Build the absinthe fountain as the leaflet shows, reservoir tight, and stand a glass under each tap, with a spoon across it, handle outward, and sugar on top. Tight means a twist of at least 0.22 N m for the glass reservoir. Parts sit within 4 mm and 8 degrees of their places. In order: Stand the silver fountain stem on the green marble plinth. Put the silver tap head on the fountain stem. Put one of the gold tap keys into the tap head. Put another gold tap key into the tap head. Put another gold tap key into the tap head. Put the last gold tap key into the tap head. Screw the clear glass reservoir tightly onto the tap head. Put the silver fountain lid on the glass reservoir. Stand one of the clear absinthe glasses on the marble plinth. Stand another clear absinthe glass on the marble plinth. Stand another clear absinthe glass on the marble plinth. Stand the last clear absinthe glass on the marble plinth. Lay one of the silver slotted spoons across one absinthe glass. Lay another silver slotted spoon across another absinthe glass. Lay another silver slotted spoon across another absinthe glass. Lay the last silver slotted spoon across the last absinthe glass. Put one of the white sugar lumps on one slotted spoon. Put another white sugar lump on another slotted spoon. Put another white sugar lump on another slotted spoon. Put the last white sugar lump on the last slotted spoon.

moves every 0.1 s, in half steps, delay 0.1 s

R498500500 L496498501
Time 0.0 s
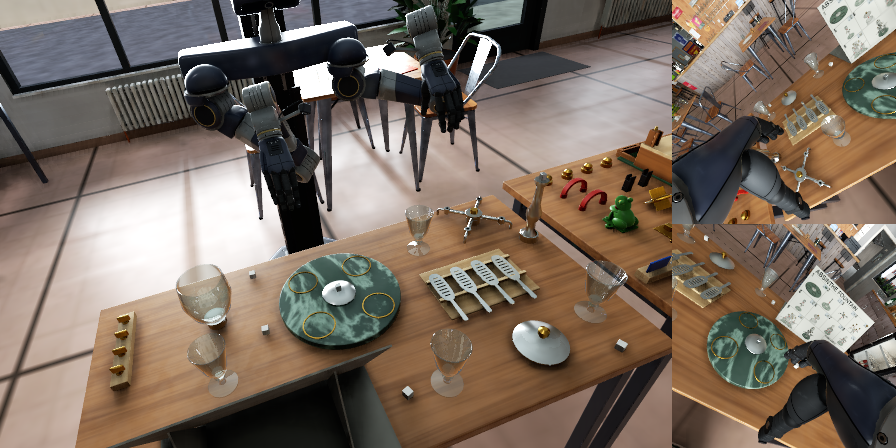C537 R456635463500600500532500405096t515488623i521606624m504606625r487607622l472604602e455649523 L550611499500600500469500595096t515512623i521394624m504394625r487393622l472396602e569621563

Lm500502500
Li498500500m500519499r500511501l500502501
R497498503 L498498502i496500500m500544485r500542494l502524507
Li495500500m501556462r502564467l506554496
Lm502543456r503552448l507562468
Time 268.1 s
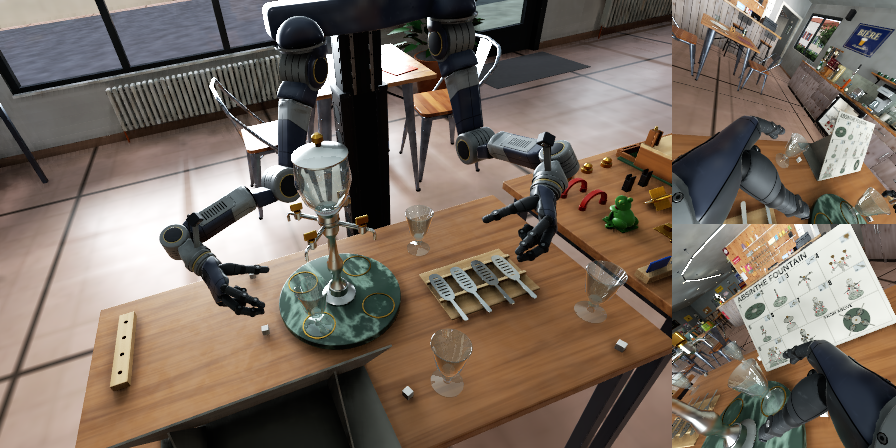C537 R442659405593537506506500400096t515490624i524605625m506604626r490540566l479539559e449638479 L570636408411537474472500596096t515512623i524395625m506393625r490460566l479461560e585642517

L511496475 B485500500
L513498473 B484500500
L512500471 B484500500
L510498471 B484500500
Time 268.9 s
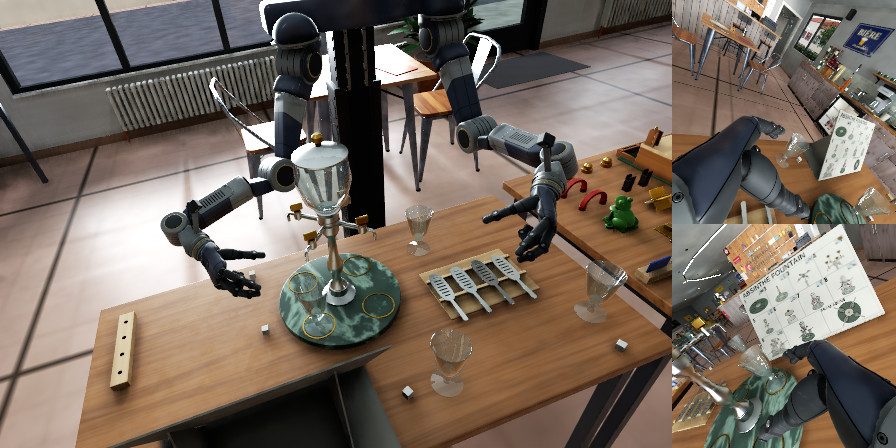C537 R438659418593537506506500400096t515490624i524605625m506604626r490540566l479539559e444638492 L570636408411537474472500596096t515512623i524395625m506393625r490460566l479461560e585633519

L511500475 B485500500
L511500475 B486500500
L510498478 B487500500
L510498479 B488500500
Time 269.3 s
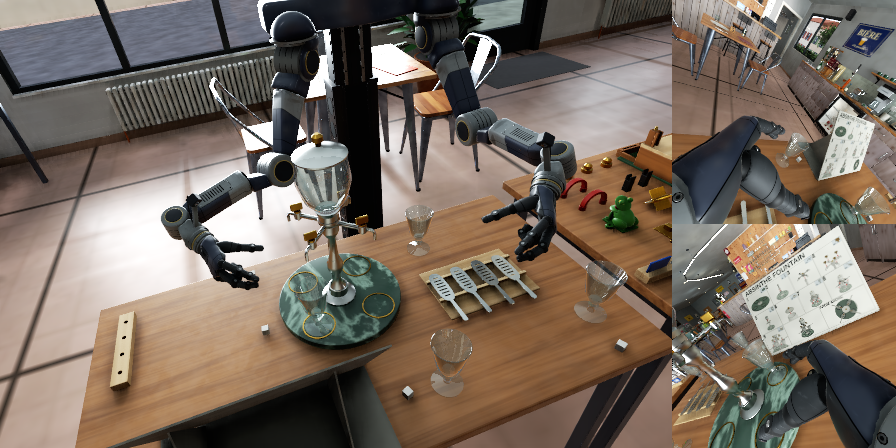C537 R436659424593537506506500400096t515490624i524605625m506604626r490540566l479539559e442638498 L570636408411537474472500596096t515512623i524395625m506393625r490460566l479461560e584628520

L508498482 B489500500
L507498484 B490500500
L506498489 B492500500
L504498491 B494500500
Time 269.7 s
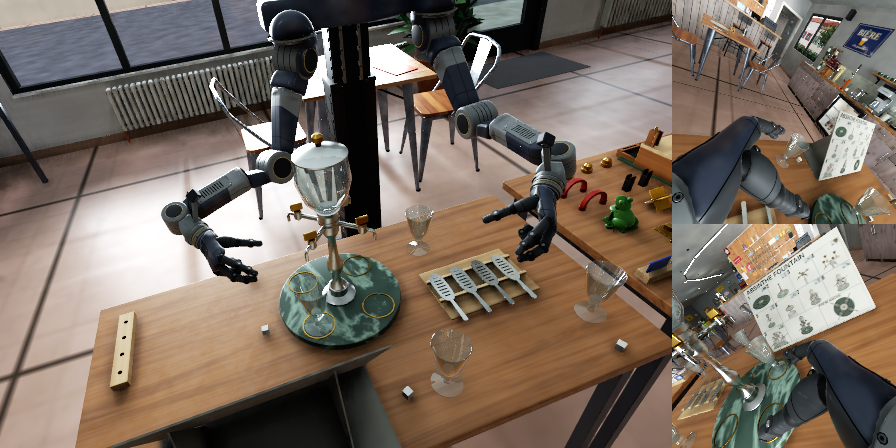C537 R434659429593537506506500400096t515490624i524605625m506604626r490540566l479539559e441638503 L570636408411537474472500596096t515512623i524395625m506393625r490460566l479461560e583623520

L503498493 B495500500
L503498495 B496500500
hold
hold
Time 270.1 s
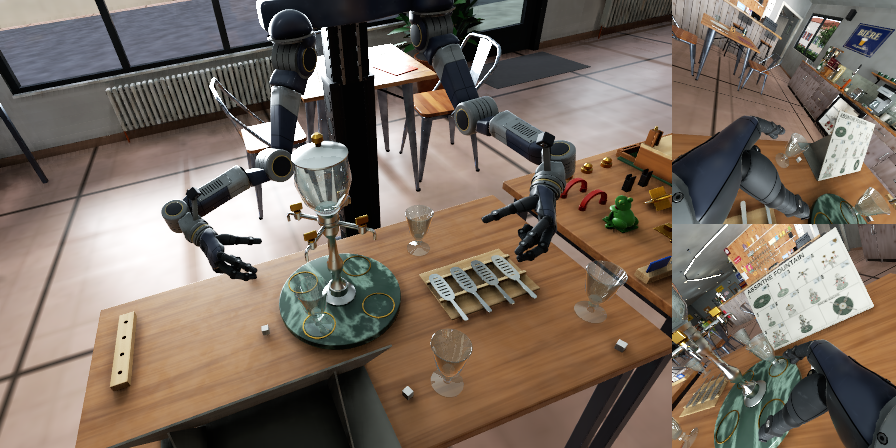C537 R433659431593537506506500400096t515490624i524605625m506604626r490540566l479539559e440638505 L570636408411537474472500596096t515512623i524395625m506393625r490460566l479461560e583620520

hold
hold
hold
hold
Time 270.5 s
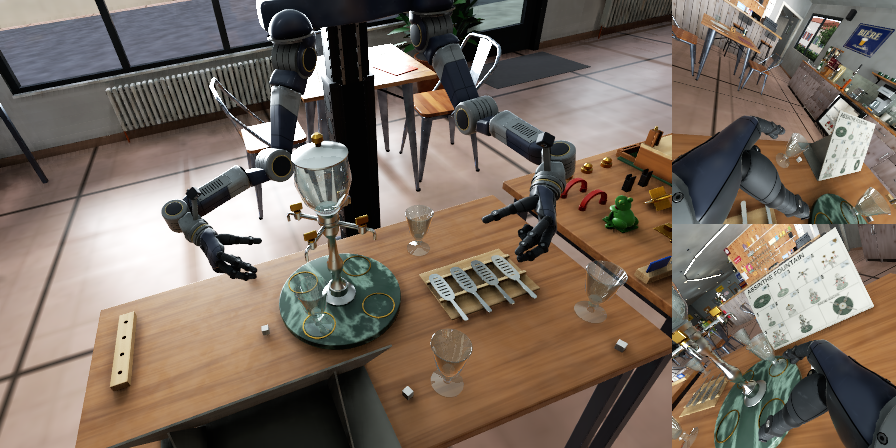C537 R433659431593537506506500400096t515490624i524605625m506604626r490540566l479539559e440638505 L570636408411537474472500596096t515512623i524395625m506393625r490460566l479461560e583620520

hold
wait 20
R508496510
R519496523500502500500
R533494540500504500500
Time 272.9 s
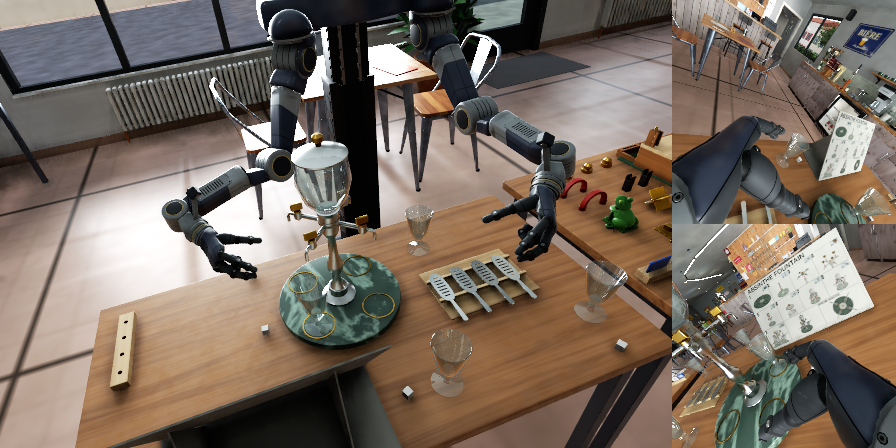C537 R434659432593537506506500400096t515490624i524605625m506604626r490540566l479539559e441638506 L570636408411537474472500596096t515512623i524395625m506393625r490460566l479461560e583620520

R547492557500506500500
R557492568500506500500
R560492571500506500500
R562494569500506498500
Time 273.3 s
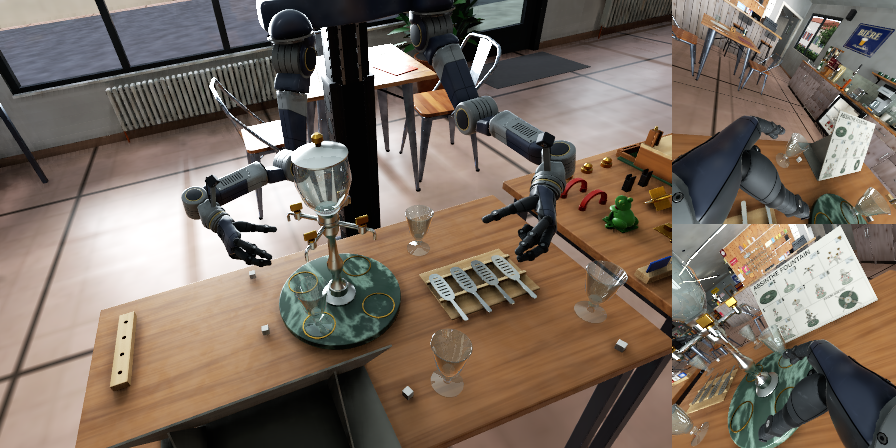C537 R443657442593538502502500400096t515490624i524605625m506604626r490540566l479539559e452646518 L570636408411537474472500596096t515512623i524395625m506393625r490460566l479461560e583620520

R564496562500504498500
R569496553500502498500
R575496543498502498500
R579500534
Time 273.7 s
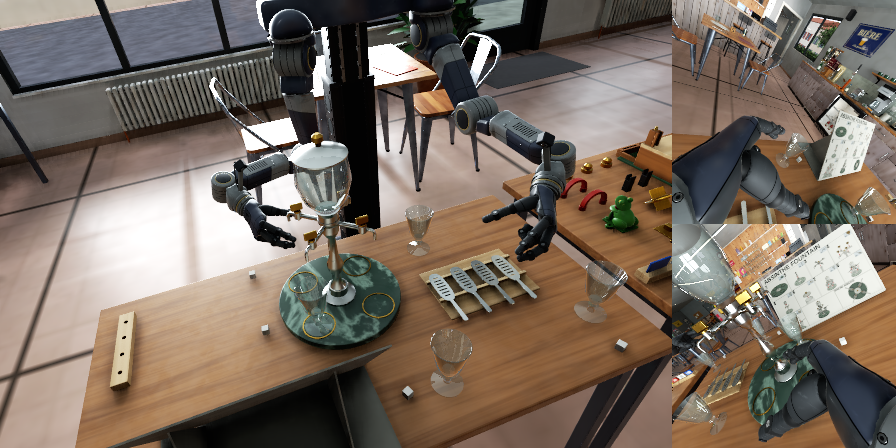C537 R457657455593538498498500400096t515490624i524605625m506604626r490540566l479539559e461651538 L570636408411537474472500596096t515512623i524395625m506393625r490460566l479461560e583620520

R583506525
R586506520
R586506520
R584506519
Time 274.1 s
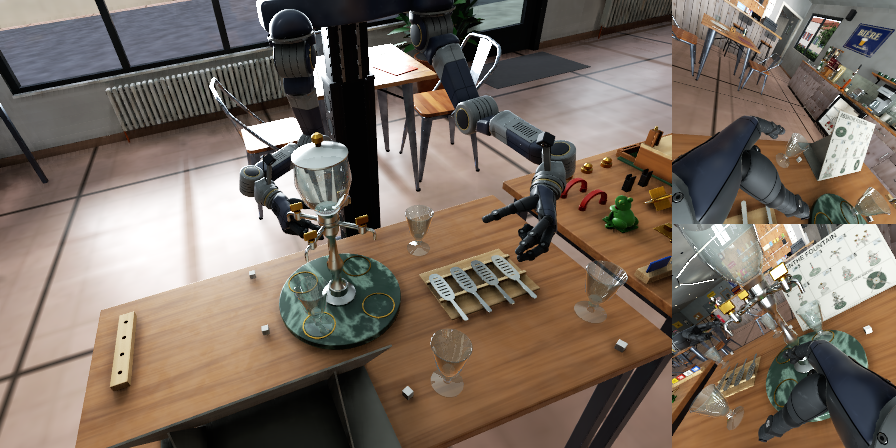C537 R475657461593537497498499400096t515490624i524605625m506604626r490540566l479539559e464650556 L570636408411537474472500596096t515512623i524395625m506393625r490460566l479461560e583620520

R583504517
R585506515500502500500
R588508512
R588510510500500500500
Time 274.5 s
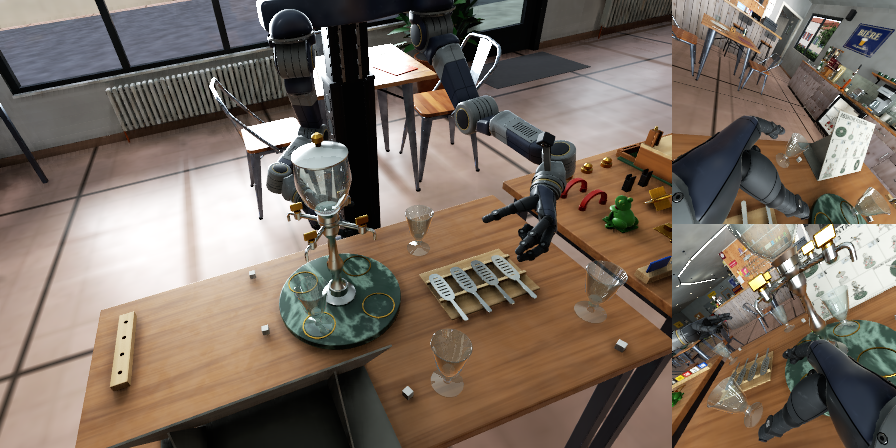C537 R494659464593537497497499400096t515490624i524605625m506604626r490540566l479539559e462648568 L570636408411537474472500596096t515512623i524395625m506393625r490460566l479461560e583620520

R587512506
R580514503
R572512503
R551508501
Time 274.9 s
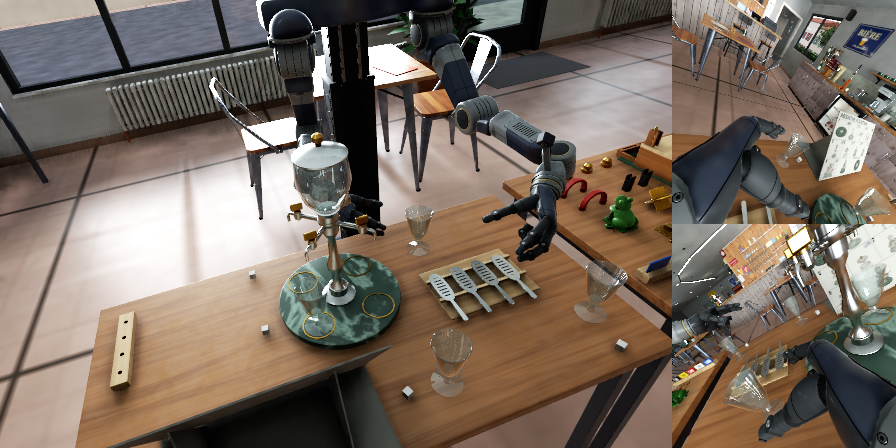C537 R513662465593537497497500400096t515490624i524605625m506604626r490540566l479539559e458647571 L571636408411537474472500596096t515512623i524395625m506393625r490460566l479461560e583620520

R533504501
R515502501
hold
R498500502
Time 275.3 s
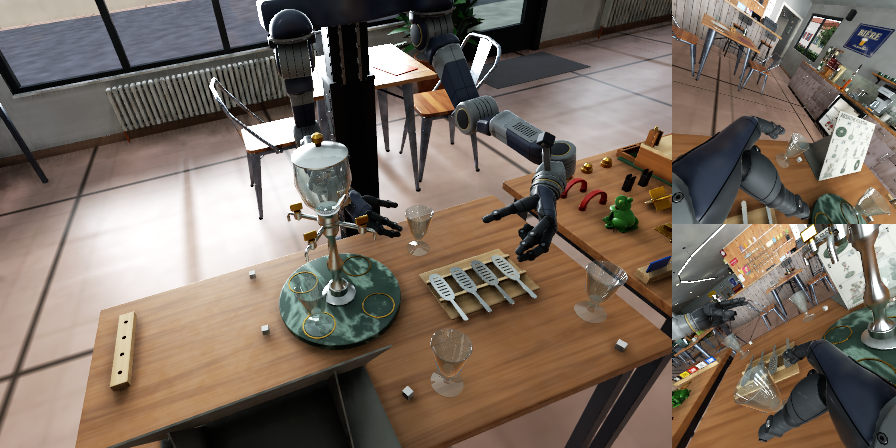C537 R521663465593537497497500400096t515490624i524605625m506604626r490540566l479539559e457647569 L571636408411537474472500596096t515512623i524395625m506393625r490460566l479461560e583620520

hold
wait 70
R504500501
R512500499
R522502499
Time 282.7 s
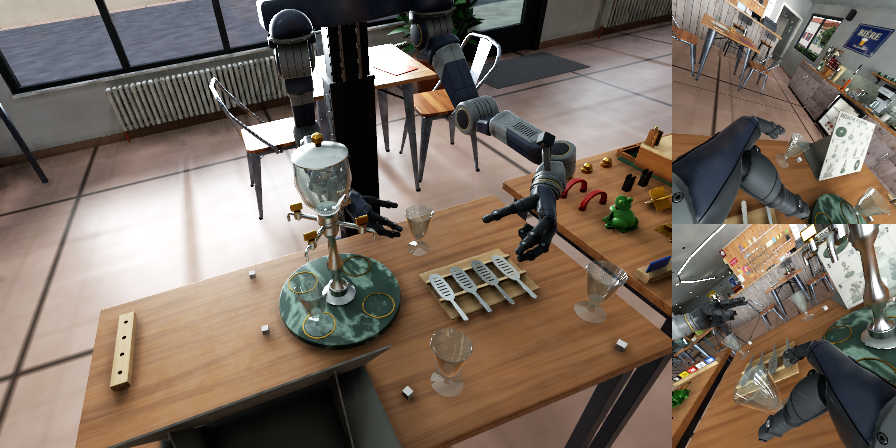C537 R522663465593537497497500400096t515490624i524605625m506604626r490540566l479539559e457647569 L571636408411537474472500596096t515512623i524395625m506393625r490460566l479461560e583620520

R531504500
R537504500
R537504500
R535506501
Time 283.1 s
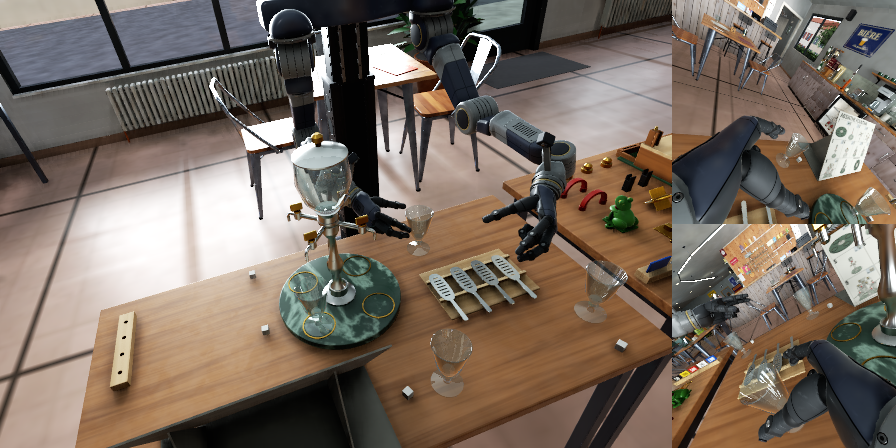C537 R528664465593537497497500400096t515490624i524605625m506604626r490540566l479539559e456648567 L571636408411537474472500596096t515512623i524395625m506393625r490460566l479461560e583620520

R533504501
R523504501
R513502501
hold
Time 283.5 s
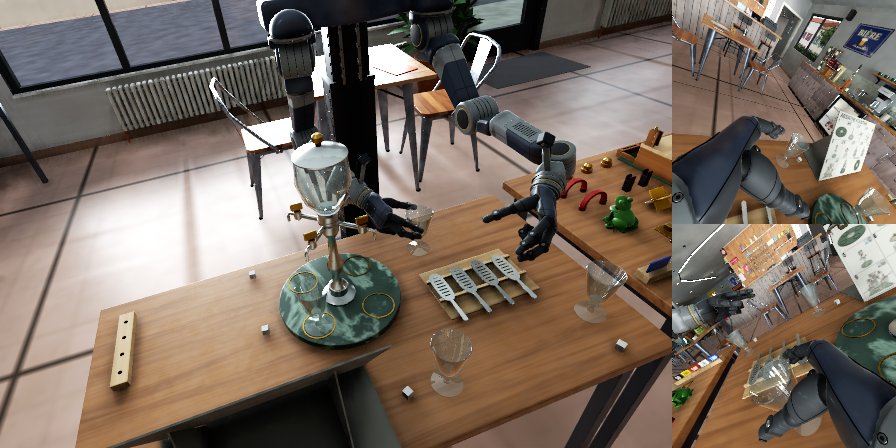C537 R535665465593537497497500400096t515490624i524605625m506604626r490540566l479539559e456649564 L571636408411537474472500596096t515512623i524395625m506393625r490460566l479461560e583620520

hold
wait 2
R500500502
hold
hold
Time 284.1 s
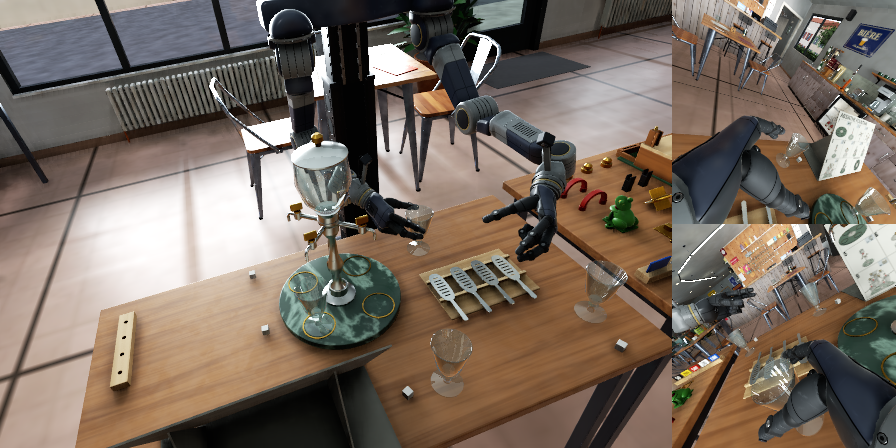C537 R536666465593537497497500400096t515490624i524605625m506604626r490540566l479539559e456649563 L571636408411537474472500596096t515512623i524395625m506393625r490460566l479461560e583620520

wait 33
Rt500504501i500495501m500496500
hold
Rt500506501i500495501m500496500
Rt500505500i500496500m500496500
Rm500496500
Rt500503500i500497500m500495500
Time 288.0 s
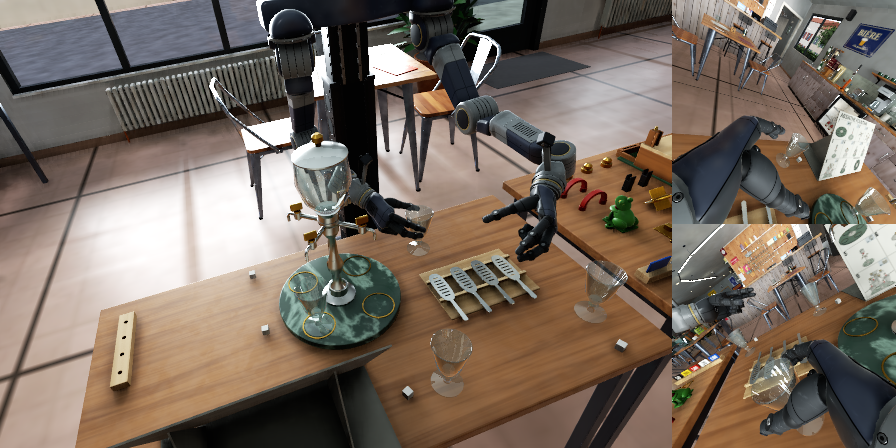C537 R536666465593537497497500400088t515496625i524598626m506600626r490540566l479539559e456649563 L571636408411537474472500596096t515512623i524395625m506393625r490460566l479461560e583620520

Rt500504500i500497500m500495500
Rt500504500m500495500
Rt500504500i500497500m500495500
Rt500504500i500497500m500495500
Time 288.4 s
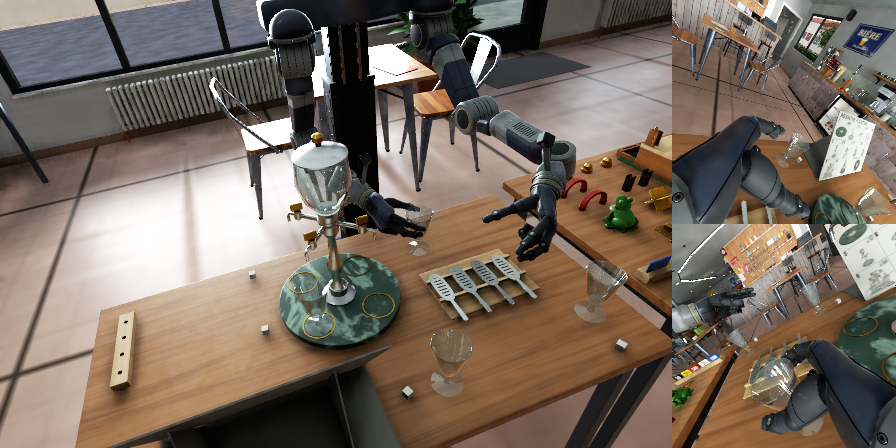C537 R536666465593537497497500400078t515501625i524594626m506594625r490540566l479539559e456649563 L571636408411537474472500596096t515512623i524395625m506393625r490460566l479461560e583620520

Rt500504500m500495500
Ri500497500m500495500
Rt500504500m500495500
Ri500497500m500495500
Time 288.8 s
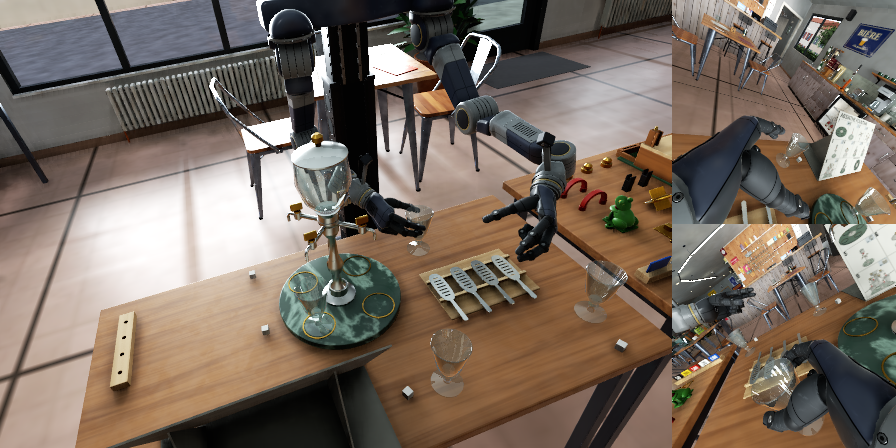C537 R536666465593537497497500400070t515504625i524591626m506588625r490540566l479539559e456649563 L571636408411537474472500596096t515512623i524395625m506393625r490460566l479461560e583620520

Rt500504500m500495500
Rt500504500i500497500m501495500
Rm501498500
Rt500499500i500497500m501500500
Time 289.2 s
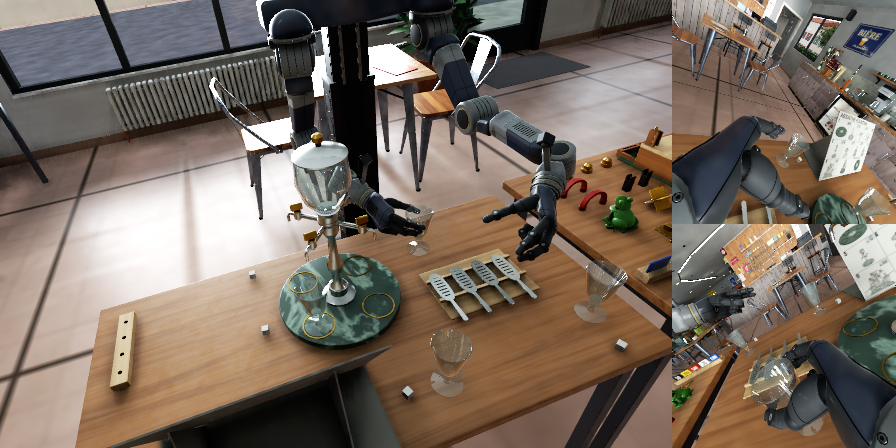C537 R536666465593537497497500400061t515509625i524587626m506582626r490540566l479539559e456649563 L571636408411537474472500596096t515512623i524395625m506393625r490460566l479461560e583620520

hold
Rt500501500i500501500m500498500
Rt500507500i500499500m499496499r500500499l500500499
Rt500512500i500497500m499493499r500500497l500500497
Rt500513499i499495500m500493498l501500497
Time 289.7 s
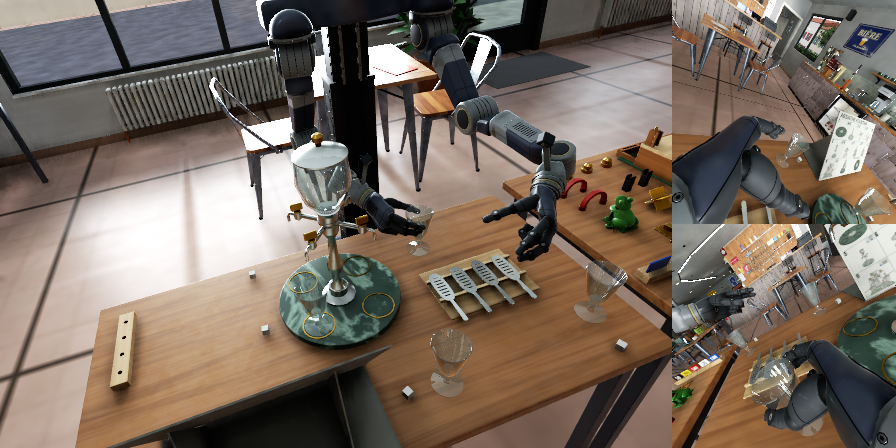C537 R536666465593537497497500400060t515509625i524587626m506582626r490540566l479539559e456649563 L571636408411537474472500596096t515512623i524395625m506393625r490460566l479461560e583620520

Rt500513499i499494500m500492499r500500497
Rr500500497l501501498
Rl500500498
Rm500492498r500500497l500500498
Rr500500497l500500498
hold
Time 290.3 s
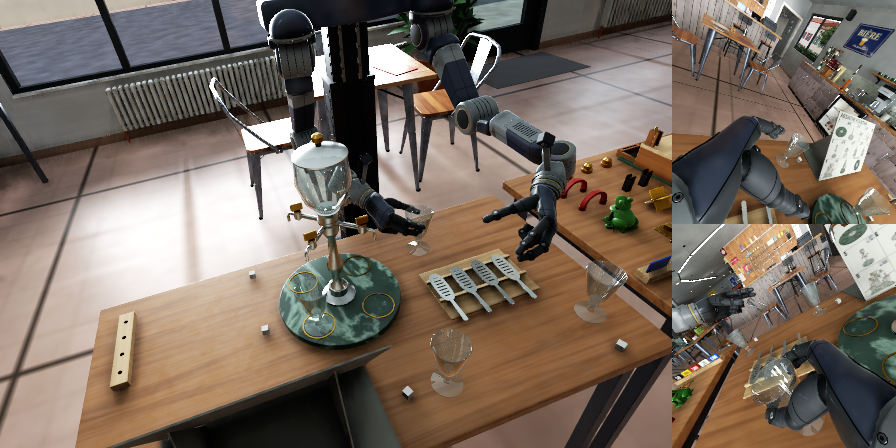C537 R536666465593537497497499400058t515511625i523586626m506582625r490540560l479540554e456649563 L571636408411537474472500596096t515512623i524395625m506393625r490460566l479461560e583620520

Rr500501497l500501498
hold
hold
Rr500501499l500501499
hold
hold
Rr500501499
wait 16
R498492500
R498484500
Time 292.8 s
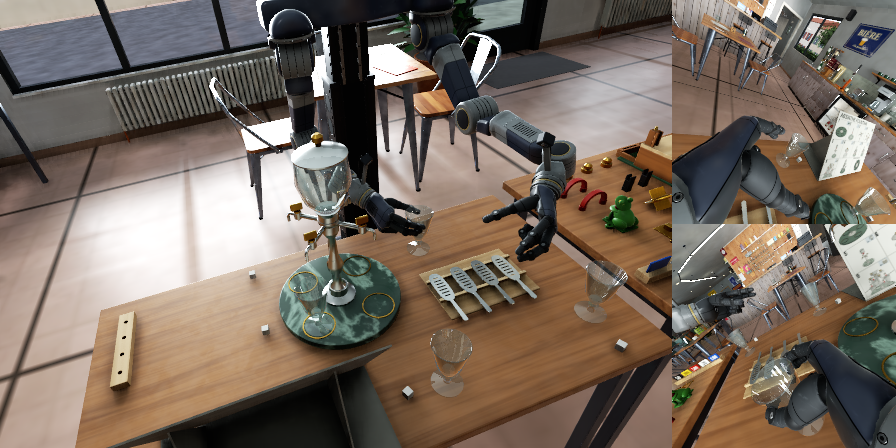C537 R536666465593537497497499400058t515511625i523586626m506582625r490542556l478542551e456649563 L571636408411537474472500596096t515512623i524395625m506393625r490460566l479461560e583620520

R498472500
R495464503
R484464503
R472468504
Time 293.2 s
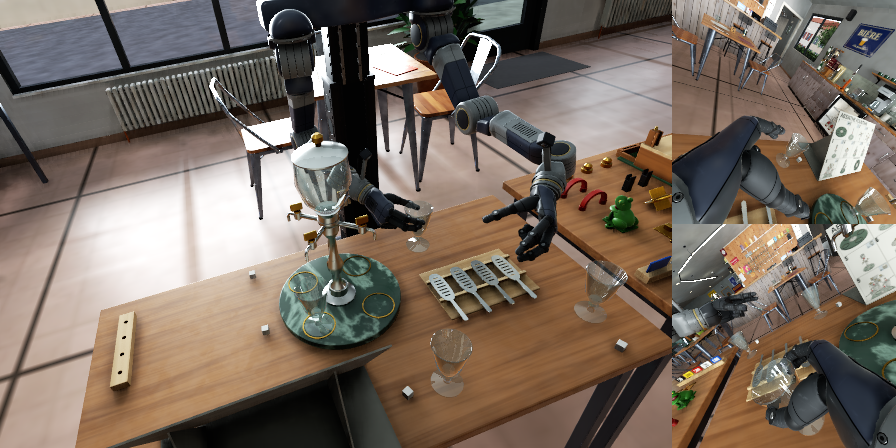C537 R535661465593537497497499400058t514510625i523586626m506582625r490542556l478542551e456649564 L571636408411537474472500596096t515512623i524395625m506393625r490460566l479461560e583620520

R452476506
R435486510
R422494510
R416500510
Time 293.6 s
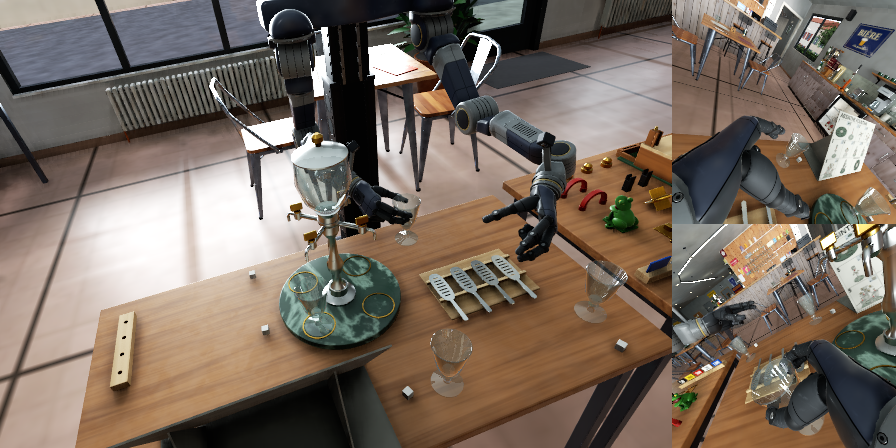C537 R528656465593537497497500400058t514511625i523586626m506582625r490542556l478542551e457647568 L571636408411537474472500596096t515512623i524395625m506393625r490460566l479461560e583620520

R412500509500502500500
R411498505500504500500
R411496496500506500500
R414496490500510500500
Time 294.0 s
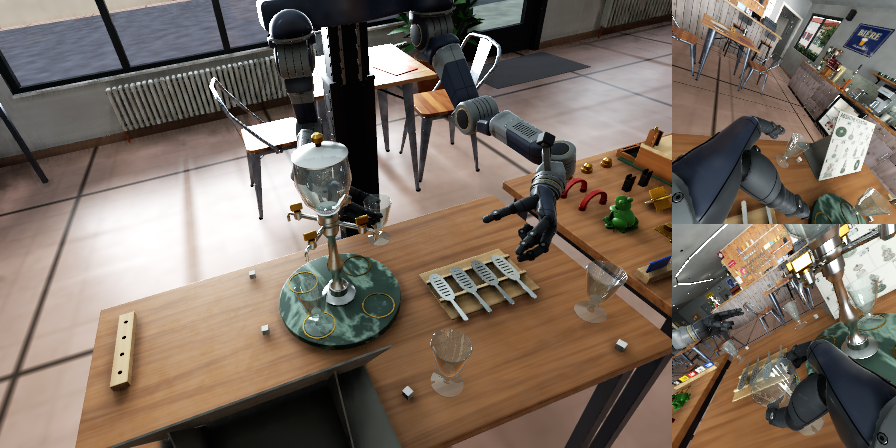C537 R507656467593538495495500400058t514510625i523586626m506582625r490542556l478542551e459645573 L570636408411537474472500596096t515512623i524395625m506393625r490460566l479461560e583620520

R415496485500514500500
R413498486500516500500
R413498484500518498500
R414500482500518500500
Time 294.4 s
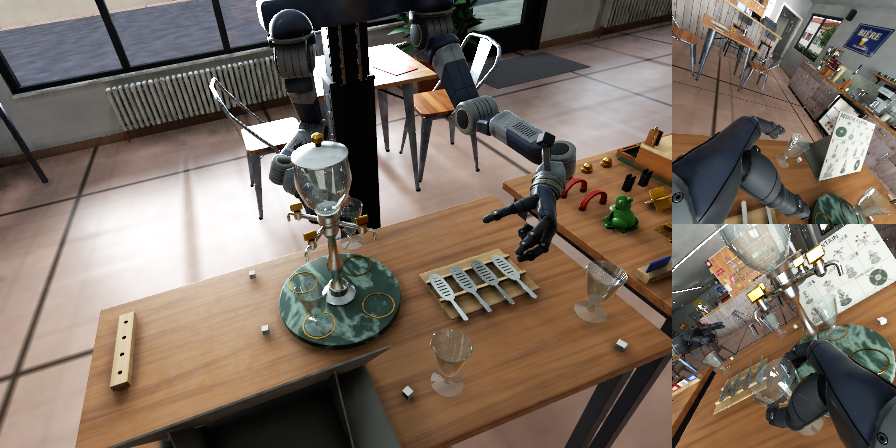C537 R490655464592538488487500401058t514511625i523586626m506582625r490542556l478542551e463646572 L570636408411537474472500596096t515512623i524395625m506393625r490460566l479461560e583620520

R416500481500518500500
R415500483500518500500
R418500481500516500500
R423498474500514500500
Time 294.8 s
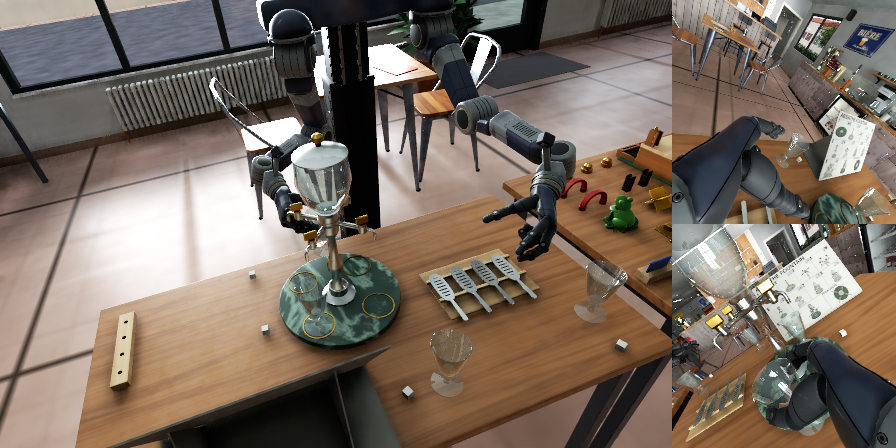C537 R469656459589537474472500404058t514511625i523586626m506582625r490542556l478542551e465648567 L570636408411537474472500596096t515512623i524395625m506393625r490460566l479461560e583620520

R432498461500512500500
R442500449500508500500
R457500442
R471502439t502512499m500492499r499501500
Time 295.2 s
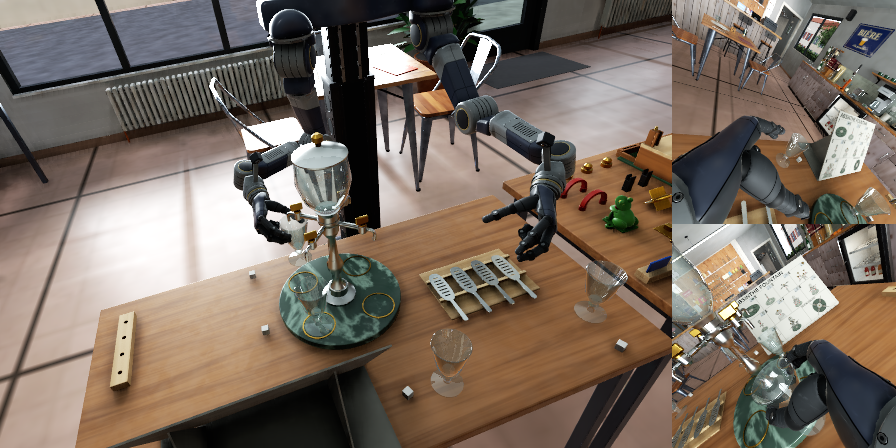C537 R454656450587537467464500407058t514511625i523586626m506582625r490542556l478542551e464651553 L570636408411537474472500596096t515512623i524395625m506393625r490460566l479461560e583620520

R491504447500502502500
R512506459
R529508471
R535506480
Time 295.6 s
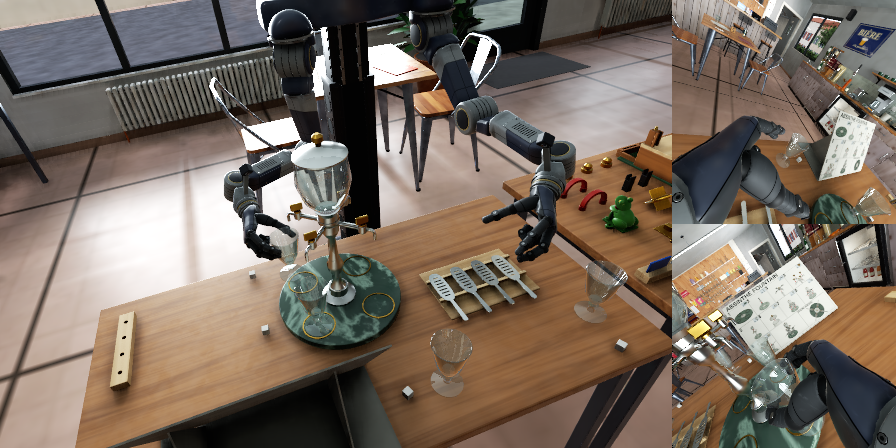C537 R451657438586537466464500407058t515511624i523586626m506582625r490543556l478542551e462651541 L570636408411537474472500596096t515512623i524395625m506393625r490460566l479461560e583620520

R530506489
R519502494
R510500498
hold
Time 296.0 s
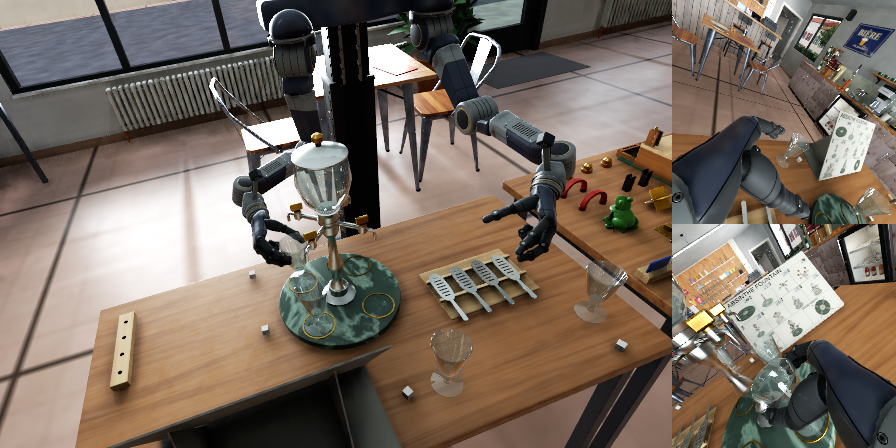C537 R457659435586538466463500407058t515511624i523586626m506581626r490543556l478542551e462652543 L570636408411537474472500596096t515512623i524395625m506393625r490460566l479461560e583620520

hold
hold
hold
hold
